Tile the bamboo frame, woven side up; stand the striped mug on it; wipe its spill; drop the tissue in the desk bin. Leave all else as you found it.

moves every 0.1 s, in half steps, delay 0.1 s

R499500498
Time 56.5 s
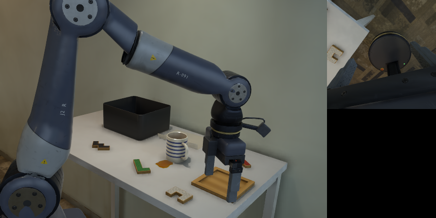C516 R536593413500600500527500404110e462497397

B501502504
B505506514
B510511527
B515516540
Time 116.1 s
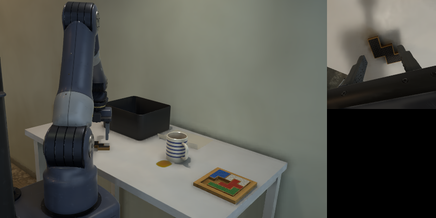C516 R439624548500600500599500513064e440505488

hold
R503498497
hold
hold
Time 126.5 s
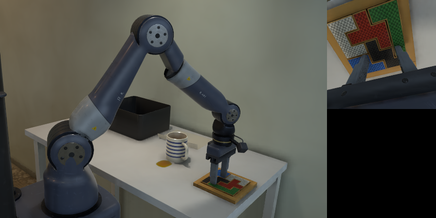C516 R551627482500600499435500424055e492511461

hold
hold
hold
R499484498
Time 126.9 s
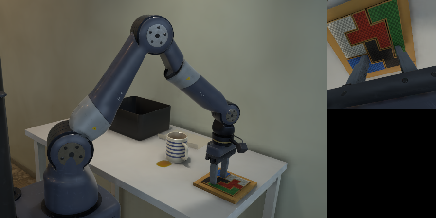C516 R551627482500600499435500424055e492511461

R499468498500502500540
R497450503502504499540
R491438510500506500540
R479432526500510500540
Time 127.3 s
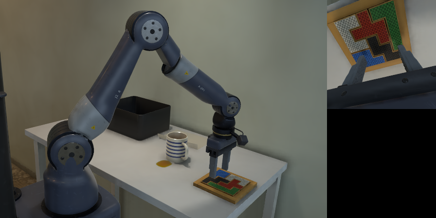C516 R550619482500600500433500425070e489509460

R468438542500512500536
R460448554500512500500
R456458560500510500500
R452464566500512500500
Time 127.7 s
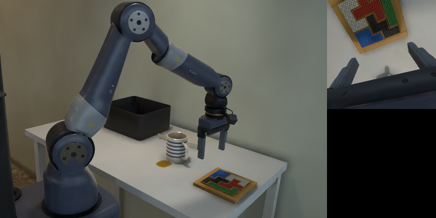C516 R544607492501600500427500431106e479504461

R450472567500512500500
R450478567501512502500
R448484568501512502500
R447492570500512500500
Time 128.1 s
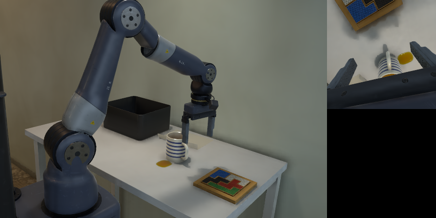C516 R533601507500600499421500438110e472502465

R448498568502510499500
R452502562503510501500
R458502555501512502500
R467502545500510500500
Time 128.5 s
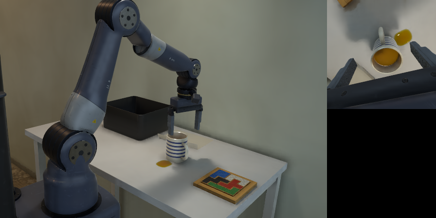C516 R522601522500600499416500445110e469502469

R476500530500508500500
R488500514
hold
R500498500
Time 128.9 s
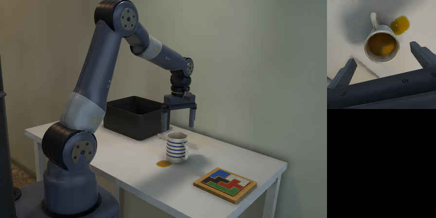C516 R518601528500600499414500449110e468502473

R499498498
R499500498
R500508496
R500518496
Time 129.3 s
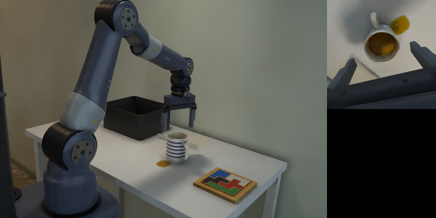C516 R518601528500600499414500449110e468502473

R498528494
R497538493
R498544496502500499500
R499550498
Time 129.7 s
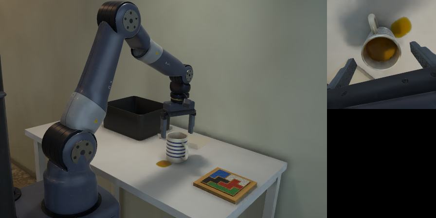C516 R518608527500600499414500449110e469504474

R499546498
R499542498
R499532498
R499522498
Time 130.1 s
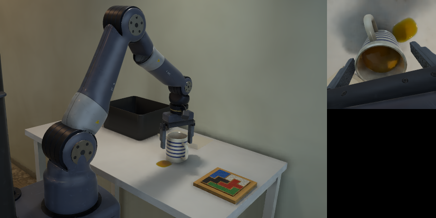C516 R518618527500600500414500449110e472506478

R499510498
hold
hold
R499500498501500502460
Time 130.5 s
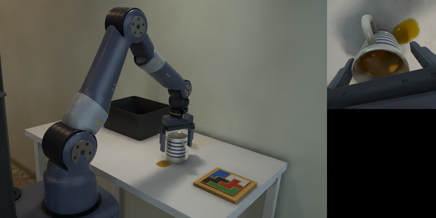C516 R518620527501600500414500449110e474507479

R501500497501500502460
R502498499500500500460
R500498500500500500460
R497500499500500500460
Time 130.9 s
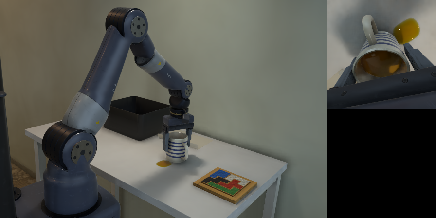C516 R518620527500600500414500449083e474507479

R499500498500500500460
R499500498500500500490
R499500498500500500490
R499500498500500500490
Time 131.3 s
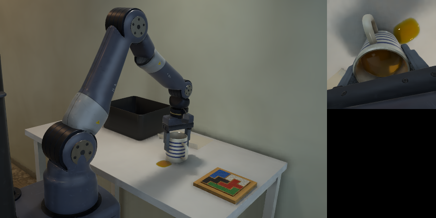C516 R518620527500600500414500449078e474507479

hold
hold
hold
hold
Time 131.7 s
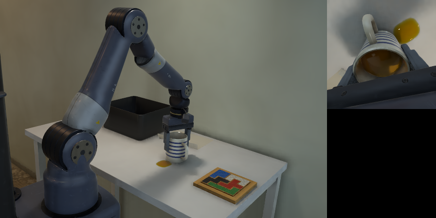C516 R518620527500600500414500449078e474507479

R499496498
R499490498
R499482498
R501474497
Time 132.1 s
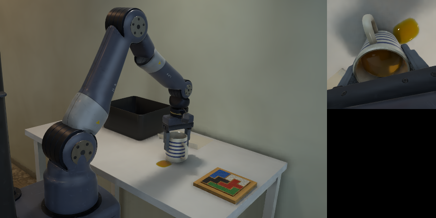C516 R518620527500600500414500449078e474507479

R501470497
R503462497
R509462490
R516466480
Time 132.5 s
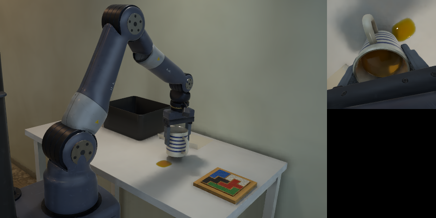C516 R518613526500600500414500449078e472505477

R521474472
R525482468
R528490464
R530494463
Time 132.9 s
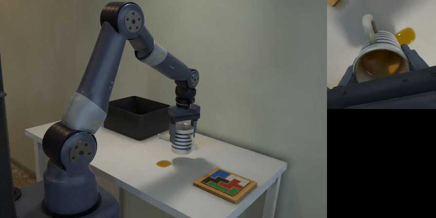C516 R523609520500600500414500449078e472504473

R530496463
R529496466
R529496466
R530496463
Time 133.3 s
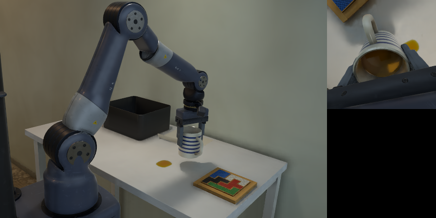C516 R530609513500600500414500449078e474504470

R528498464
R528498464
R528496464
R528494464
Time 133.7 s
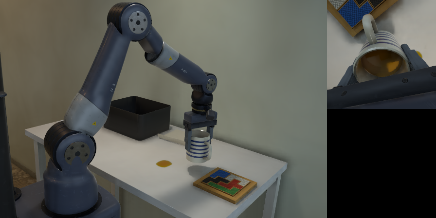C516 R536610505500600500414500449078e477504467

R530494463
R528496464
R528496464
R528496464
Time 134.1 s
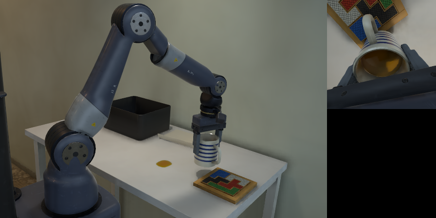C516 R542609498500600500414500449078e479505465

R530496463
R528496464
R528496464
R528496464
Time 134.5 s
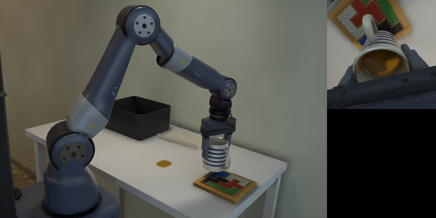C516 R549609490500600500414500449078e483506462

R526498465
R523500468
R521504474
R516510480
